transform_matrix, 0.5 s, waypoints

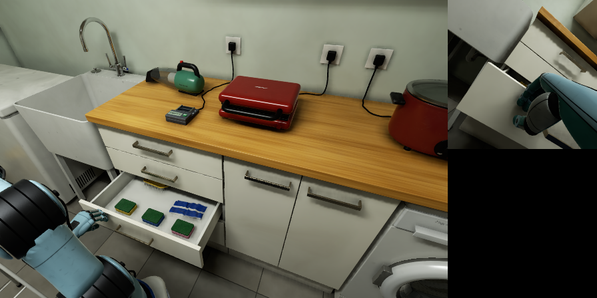R 759 119 76, 40 -41 -82, 57 -58 58, 19, tips 18 36 148, 25 75 149, 5 70 147, -15 76 144, -33 79 130. Camera -63 -197 1000, 73 -29 -62, -38 -92 -2
matrix: 0.715 0.572 0.402 0.759 0.699 -0.583 -0.413 0.119 -0.002 0.577 -0.817 0.076; gripper: 0.019; thumb: 0.018 0.036 0.148; index: 0.025 0.075 0.149; middle: 0.005 0.070 0.147; ring: -0.015 0.076 0.144; little: -0.033 0.079 0.130

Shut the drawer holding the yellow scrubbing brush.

matrix: 0.713 0.573 0.404 0.842 0.701 -0.584 -0.409 0.033 0.001 0.575 -0.818 0.076; gripper: 0.025; middle: 0.004 0.082 0.151
